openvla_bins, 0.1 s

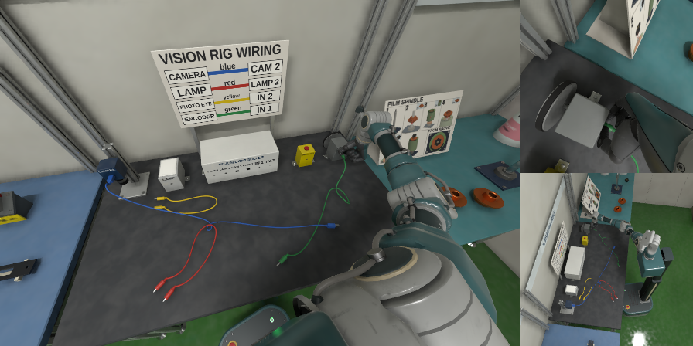R 357 -71 828, -59 45 67, 80 24 54, 0, tips 19 35 106, 19 56 108, 6 45 63, -10 43 56, -22 42 51. Base. Camera 630, 0 -64 -77

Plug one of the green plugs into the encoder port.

128 128 128 128 128 128 1 129 127 128 128 130 128 128 128 128 128 128 128 128 128 128 128 128 128
